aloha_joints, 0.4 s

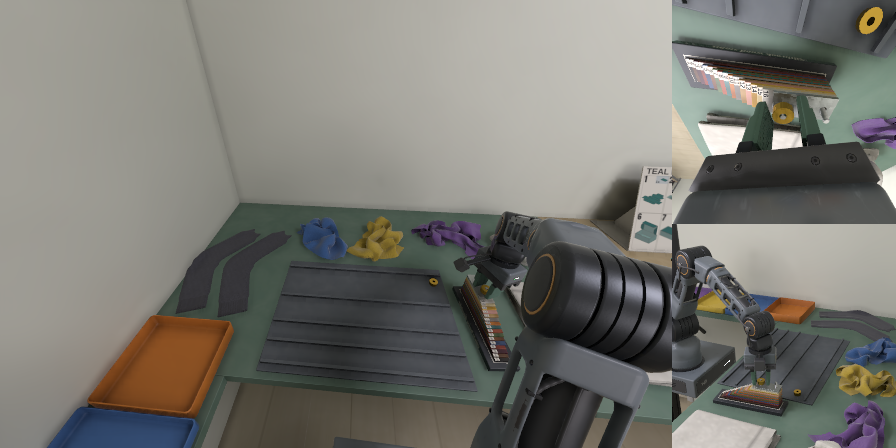R joints 21 23 96 0 62 -135, 496 -167 105, 0 0 -100, 92 40 0, 32. Torso joints 405. Base. Camera 27 176 628, 80 9 -60, 11 -99 0
[0.366, 0.401, 1.672, 0.000, 1.074, -2.348, 0.34, 0.405, 0.000, 0.000, 0.000]

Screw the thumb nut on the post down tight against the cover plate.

[0.369, 0.395, 1.678, 0.005, 1.067, -2.851, 0.34, 0.405, 0.000, 0.000, 0.000]
